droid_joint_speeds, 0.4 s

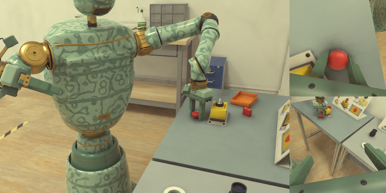R joints 44 58 6 115 -96 105 -87, 452 -266 1100, 24 85 -47, 93 -7 35, 110. L joints -45 124 41 122 -106 75 -52, 437 288 868, 0 1 -100, -100 -4 0, 38. Torso joints 237. Base. Camera 1137 -410 1345, -78 50 -38, 54 84 -2

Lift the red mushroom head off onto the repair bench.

[0.00, 0.00, 0.00, 0.00, 0.00, 0.00, 0.00, 0.00, -0.02, 0.00, 0.00, 0.00, -0.01, -0.02, 0.01, 0.52, 0.000, 0.000, 0.000, 0.000]
